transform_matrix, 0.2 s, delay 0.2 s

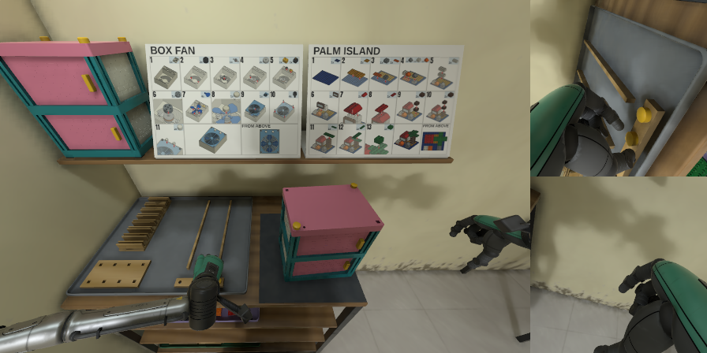R 301 -538 1001, 3 7 -100, 93 -37 0, 49, tips 15 3 125, 15 90 125, 6 43 74, -10 40 66, -21 39 60. L 366 143 837, 15 48 -86, -95 31 0, 14, tips 15 -26 124, 15 -67 126, 6 -44 74, -10 -40 66, -21 -39 60. Base. Head -6 36. Camera 101 -9 1425, 79 -9 -61, -11 -99 0
right matrix: 0.370 0.929 0.025 0.301 0.926 -0.371 0.071 -0.538 0.075 -0.002 -0.997 1.001; gripper: 0.049; thumb: 0.015 0.003 0.125; index: 0.015 0.090 0.125; middle: 0.006 0.043 0.074; ring: -0.010 0.040 0.066; little: -0.021 0.039 0.060
left matrix: -0.266 -0.952 0.153 0.366 -0.822 0.307 0.480 0.143 -0.504 0.001 -0.864 0.837; gripper: 0.014; thumb: 0.015 -0.026 0.124; index: 0.015 -0.067 0.126; middle: 0.006 -0.044 0.074; ring: -0.010 -0.040 0.066; little: -0.021 -0.039 0.060
base: 0.000 0.000 0.000
head: -0.106 0.628

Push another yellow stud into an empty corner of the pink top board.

right matrix: 0.370 0.929 0.026 0.301 0.926 -0.371 0.070 -0.538 0.075 -0.002 -0.997 1.001; gripper: 0.048
left matrix: -0.266 -0.952 0.152 0.366 -0.826 0.307 0.472 0.142 -0.496 0.000 -0.868 0.828; middle: 0.007 -0.044 0.074; ring: -0.010 -0.040 0.065
